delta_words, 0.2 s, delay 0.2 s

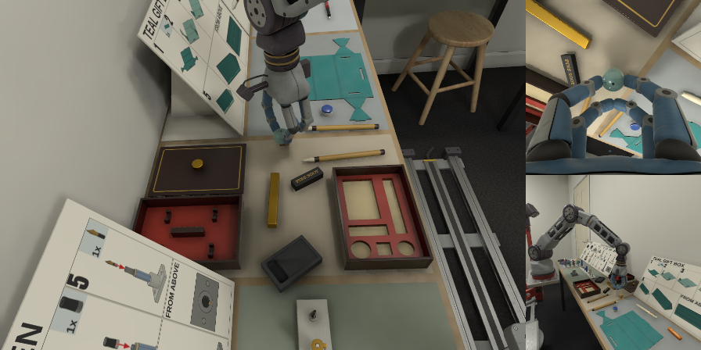R 14 499 509, 5 100 -6, -50 8 86, 26, tips 18 -21 146, 18 21 146, -18 6 141, -18 -5 141. Base. Camera 566, -6 78 62, 100 8 0

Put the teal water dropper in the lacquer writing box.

R right 61 down 2 near 112 tipnear 6 cw 14 tipright 2 close 15t500518493i500474489m500491495r500510495 B500500500
